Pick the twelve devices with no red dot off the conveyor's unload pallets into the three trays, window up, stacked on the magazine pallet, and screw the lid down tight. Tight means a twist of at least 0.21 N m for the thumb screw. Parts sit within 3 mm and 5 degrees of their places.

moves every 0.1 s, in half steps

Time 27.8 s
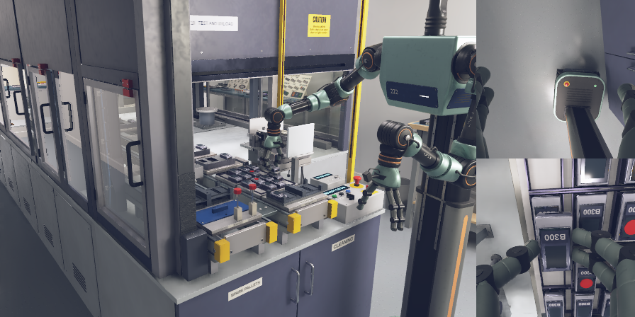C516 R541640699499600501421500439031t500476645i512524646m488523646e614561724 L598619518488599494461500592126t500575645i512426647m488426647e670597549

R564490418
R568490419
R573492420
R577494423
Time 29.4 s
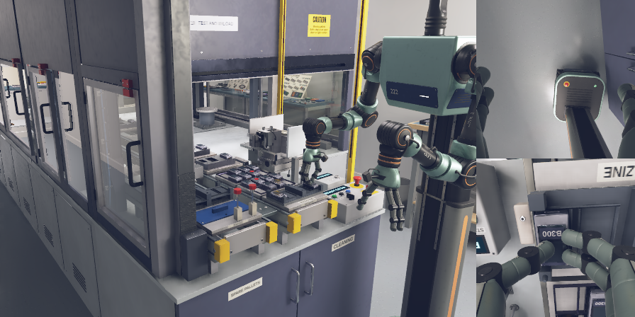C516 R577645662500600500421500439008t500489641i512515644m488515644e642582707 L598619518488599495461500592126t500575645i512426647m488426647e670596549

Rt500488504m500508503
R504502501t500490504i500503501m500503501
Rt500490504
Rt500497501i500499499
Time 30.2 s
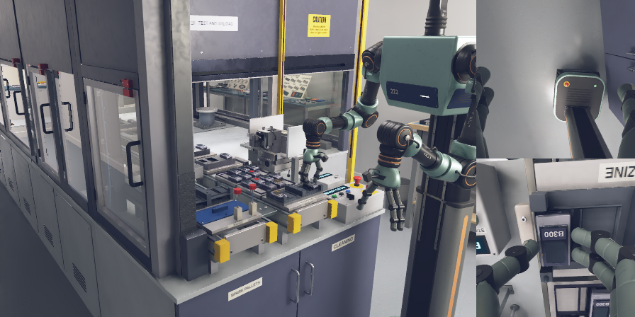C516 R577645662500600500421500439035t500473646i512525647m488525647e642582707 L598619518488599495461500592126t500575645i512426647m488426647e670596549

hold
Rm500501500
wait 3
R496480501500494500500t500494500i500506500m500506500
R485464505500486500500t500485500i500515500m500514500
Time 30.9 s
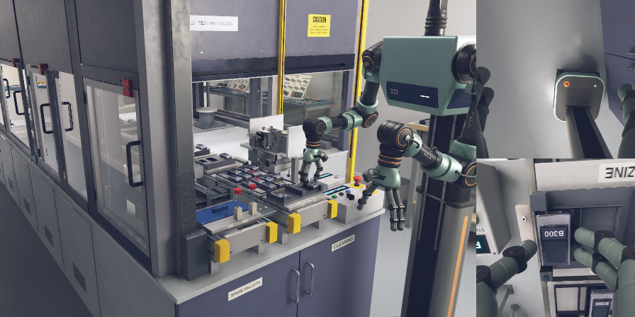C516 R577644662500600500422500437040t500471645i512528646m488528646e641582708 L598619518488599495461500592126t500575645i512426647m488426647e670596549

R467470509500474500500t500485500i500515500m500515500
R453486510500466500500
R446496510500462500500
R444498512500462500500
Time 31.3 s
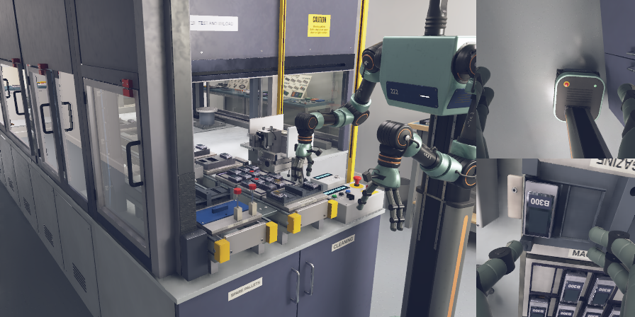C516 R567640664500600500438500421068t500457645i512542647m488542646e632580710 L598619518488599495461500592126t500575645i512426647m488426647e670596549

R446498512500462500500
R444498510500460500500
R446498510500462502500
R446498510500462502500
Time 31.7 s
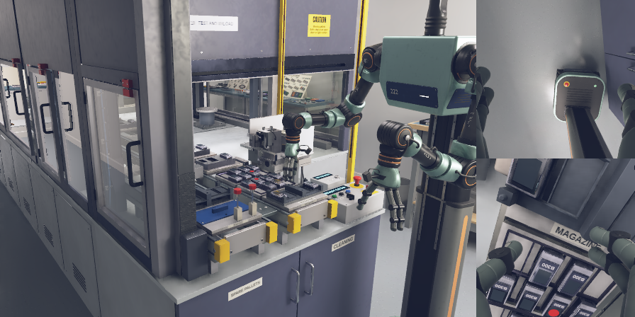C516 R555640666500600500462500407069t500456645i512543646m488543646e624581707 L598619518488599494461500592126t500575645i512426647m488426647e670596549

R444498512502460500500
R444500512502460500500
R444500510500462502500
R446500510500462502500
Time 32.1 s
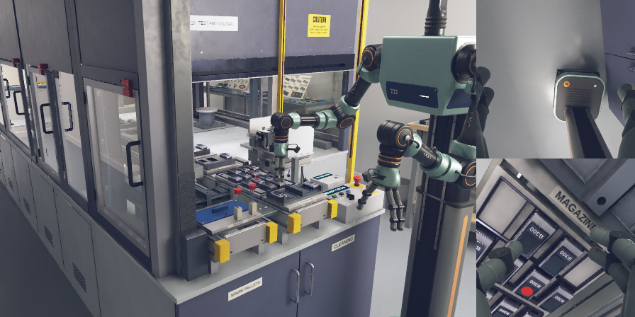C516 R543640669500600500490500400069t500456645i512543646m488543646e615582702 L598619518488599494461500592126t500575645i512426647m488426647e670596550

R446500512500462500500
R446502512500462500500
R444502512500460502500
R446502510502460502500
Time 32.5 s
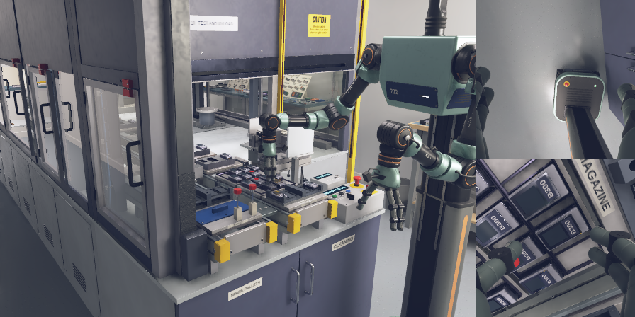C516 R531641671500600500518499402069t500456645i512543646m488543646e606582696 L598619518488599494461500592126t500575645i512426647m488426647e670597550

R444502510502460502500
R444504510500462500500
R446504510500462500500
R448504511500462502500
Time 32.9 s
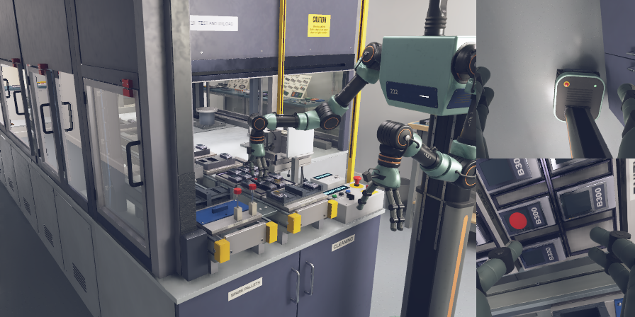C516 R518643673501600500546499411069t500456645i512543646m488543646e596580689 L598619518488599494461500592126t500575645i512426647m488426647e670597550

R459512509502468502500
R470520506502476502500
R485516501500486500500
hold
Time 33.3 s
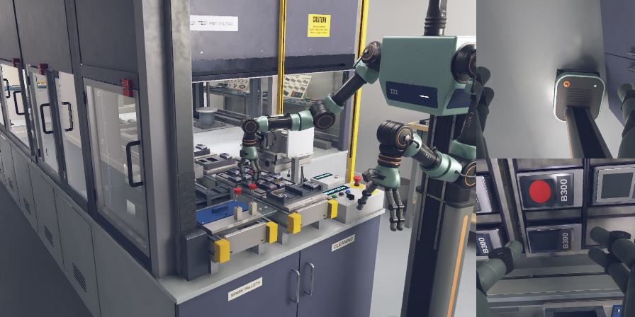C516 R511646675501600499561499421069t500456645i512543646m488543646e590578684 L598619518488599494461500592126t500575645i512426647m488426647e671597550

R502496500
R504496501502500502500
hold
hold
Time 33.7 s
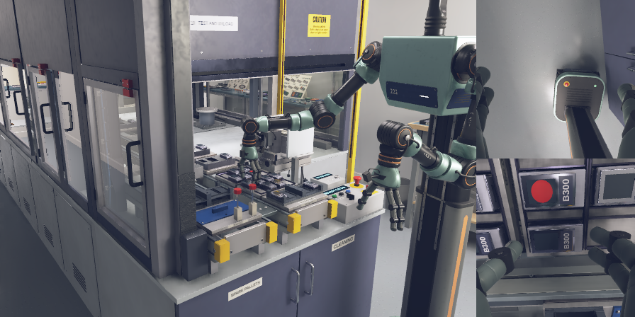C516 R511646675500600500561500421069t500456645i512543646m488543646e590578684 L598619518488599495461500592126t500575645i512426647m488426647e671597550

R500516498
R500532498
R502524498
R502508498
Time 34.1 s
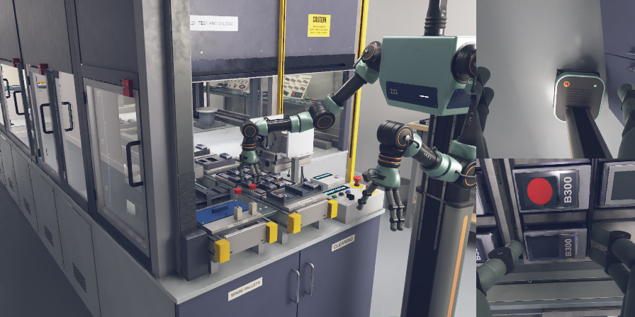C516 R511651675500600500561500421069t500456645i512543646m488543646e589578682 L598619518488599495461500592126t500575645i512426647m488426647e671597550

hold
hold
hold
hold
Rt500505500i500495500m500495500
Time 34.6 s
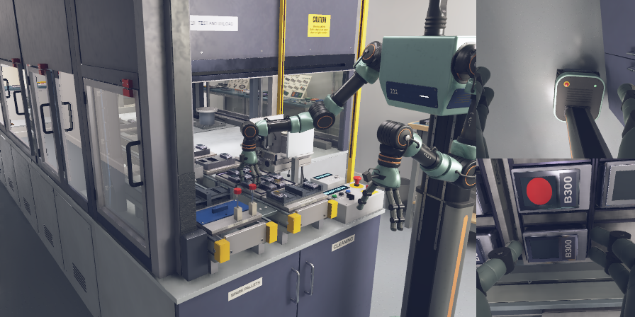C516 R511651675500600500561500421069t500456645i512543646m488543646e589578682 L598619518488599494461500592126t500575645i512426647m488426647e671597550

hold
Rt500505500i500495500m500495500
Rt500505500i500495500m500495500
Rt500499500i500495500m500500501
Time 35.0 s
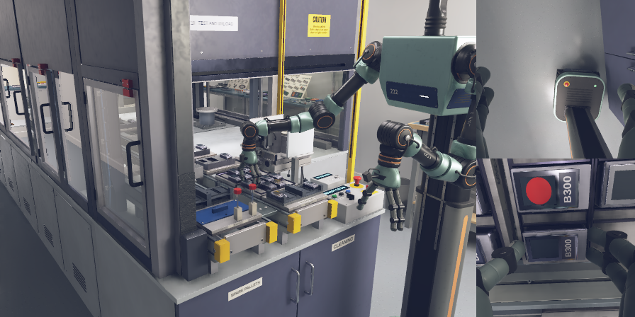C516 R511651675500600500561500421062t500460645i512539647m488539646e589578682 L598619518488599495461500592126t500575645i512426647m488426647e671597550

Rt500506500m500496500
Rt500513498i500491499m500491499
Rt500519496i500487498m500487498
R502486500t500517497m500486498
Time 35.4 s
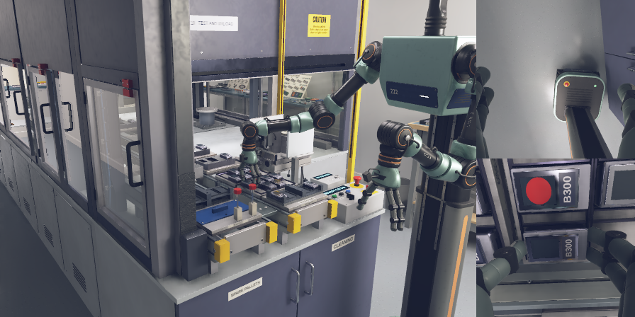C516 R511651675500600500561500421059t500462645i512539647m488539647e589578682 L598619518488599495461500592126t500575645i512426647m488426647e671597550

R504464501t500517497i500485498m500485498
R517450487
R541452464
R561464446
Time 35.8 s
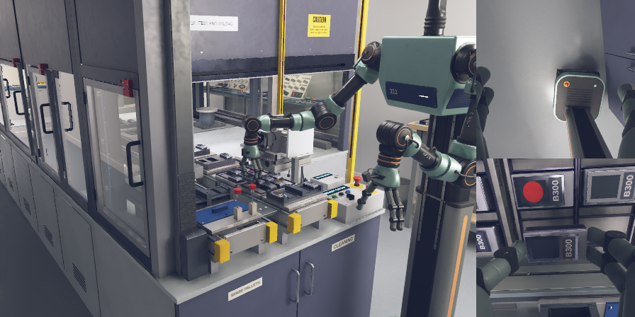C516 R514643672500600500561500421059t500462645i512538647m488538647e593580685 L598619518488599494461500592126t500575645i512426647m488426647e671597550

R574474435
R577484431
R578488429
R579490430
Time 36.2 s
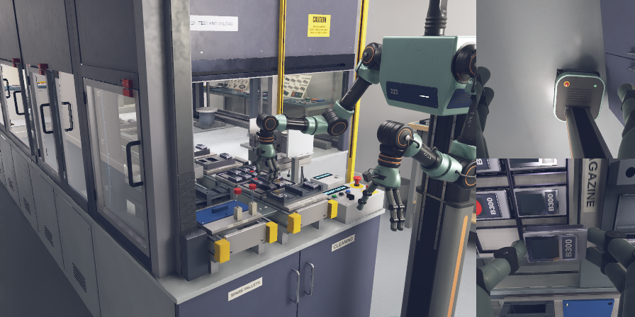C516 R530639658499600500561501421059t500462645i512538647m488538647e605587684 L598619518488599495461500592126t500575645i512426647m488426647e670597550

R579492432
R577498433
R574504435
R557516449
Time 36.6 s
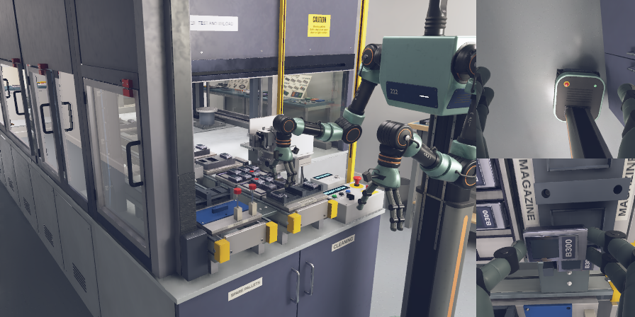C516 R546639644499600500561500421059t500462645i512538647m488538647e618594676 L598619518488599494461500592126t500575645i512426647m488426647e670597550

R530532474
R510534492
R502520500
hold
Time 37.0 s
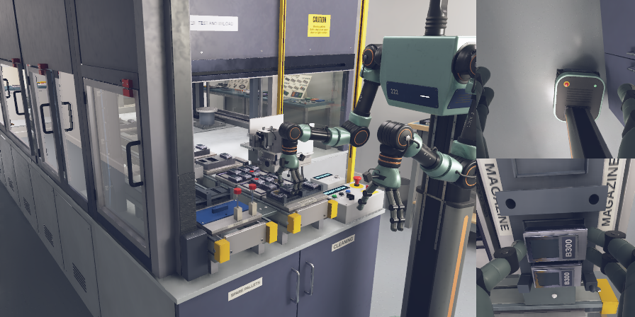C516 R550645640500600500561500421059t500462645i512538647m488538647e622595671 L598619518488599495461500592126t500575645i512426647m488426647e670596550

hold
hold
R502510500
R502520500
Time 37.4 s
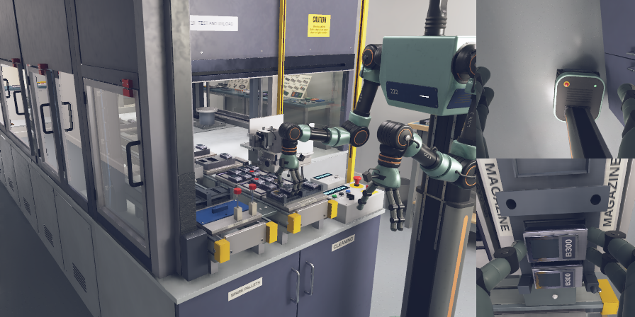C516 R550646640500600500561500421059t500462645i512538647m488538647e623595671 L598619518488599495461500592126t500575645i512426647m488426647e670596550

R502514500
hold
R502500500
hold
Rt500513498i500489499m500489499
R502498500t500504500i500496500m500496500
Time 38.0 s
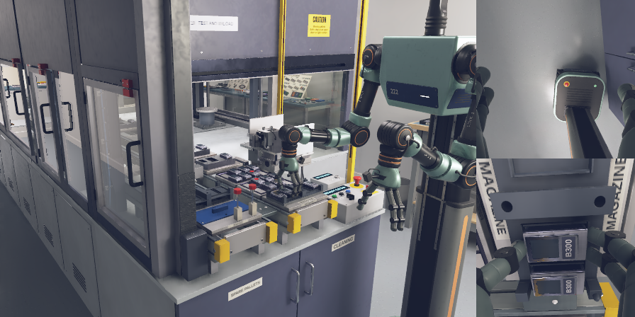C516 R550648640500600500561500421060t500461646i512538647m488538647e623595671 L598619518488599495461500592126t500575645i512426647m488426647e670596550

Rt500499500i500501500m500501500
R502496500t500498500i500502500m500502500
R502492500t500497500i500503500m500503500
R502472502t500496500i500504500m500504500
R502454511
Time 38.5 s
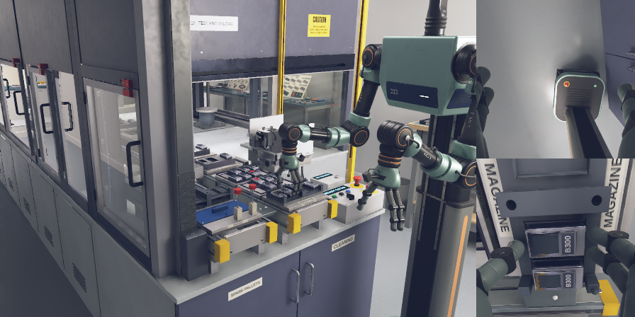C516 R550644641500600500561500421067t500458646i512542647m488542647e623595672 L598619518488599495461500592126t500575645i512426647m488426647e670597550

R498458547i500502500m500502500
R494478583
R491492605
R488498608
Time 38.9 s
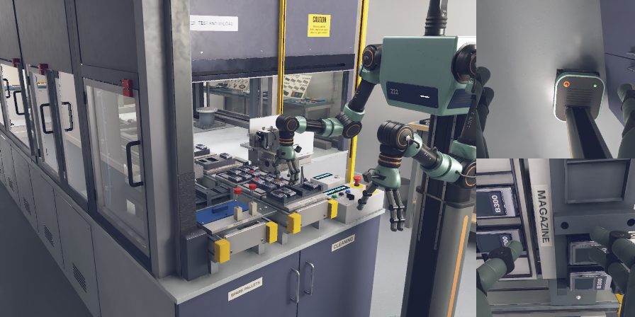C516 R548640657500600500561500421070t500456646i512543647m488543647e619590689 L598619518488599495461500592126t500575645i512426647m488426647e670597549

R489502610
R490502608
R492504607
R491504603
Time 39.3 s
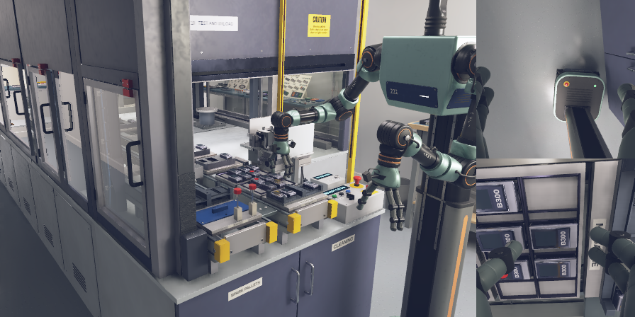C516 R545641680500600500561500421070t500456646i512543647m488543647e617575712 L598619518488599495461500592126t500575645i512426647m488426647e670597549

R491506605
R492510597
R496518571
R499522543
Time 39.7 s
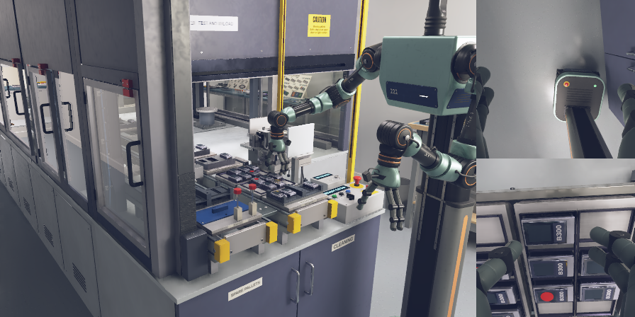C516 R543645698500600500561500421070t500456646i512543647m488543647e615563723 L598619518488599494461500592126t500575645i512426647m488426647e670596549

R502516519
R501504504
hold
hold
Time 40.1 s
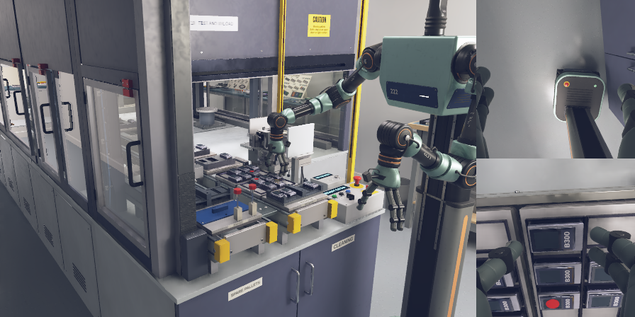C516 R543646700500600500561500421070t500456646i512543647m488543647e616563722 L598619518488599495461500592126t500575645i512426647m488426647e670596549

R504516499
R504532499500502500500
R505526497
hold
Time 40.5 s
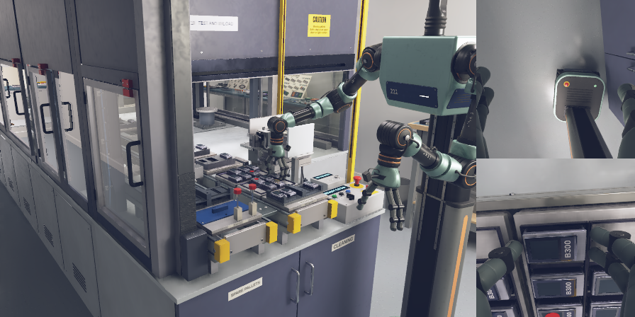C516 R543651700500600500561500420070t500456646i512543647m488543647e616567719 L598619518488599494461500592126t500575645i512426647m488426647e670597549

R502498498
hold
Rt500504500i500496500m500496500
Rt500505500i500495500m500490500
Rt500505500i500495500m500495500
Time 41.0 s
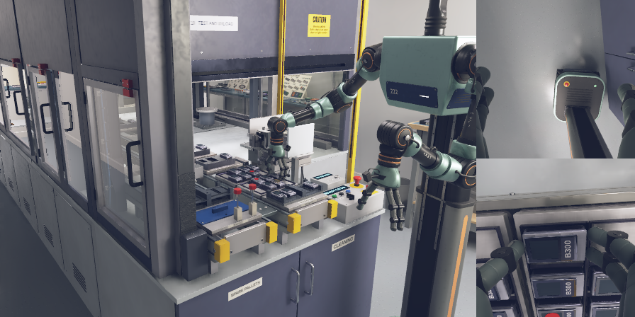C516 R543651700500600500561500420063t500459646i512540647m488539647e616568719 L598619518488599494461500592126t500575645i512426647m488426647e670596549

Rt500505500i500495500m500495500
Rt500500499i500495500m500501500
Rt500503500i500498500m500498500
Rt500509499i500494499m500493499
